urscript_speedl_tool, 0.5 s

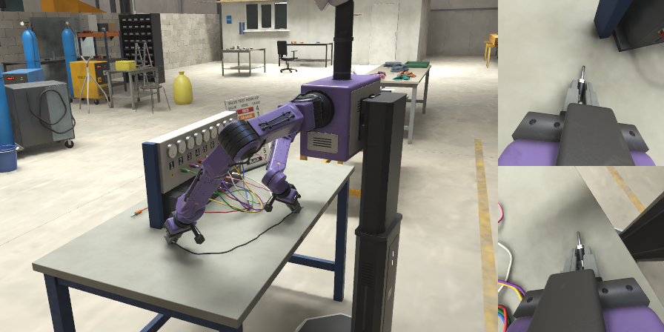R 171 710 1655, 44 77 47, 73 0 -68, 14. L -285 710 1412, -42 77 48, 75 0 66, 14. Base. Camera 729, -1 30 95, 100 2 0

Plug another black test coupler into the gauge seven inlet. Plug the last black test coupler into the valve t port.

speedl(in_tool([0.053, -0.024, -0.065, 0.17, 0.00, -0.18]), a=5) # right
rq_move(255) # right
speedl(in_tool([0.051, 0.015, -0.075, 0.04, -0.07, -0.05]), a=5) # left
rq_move(255) # left
set_base([0.000, 0.000, 0.000])
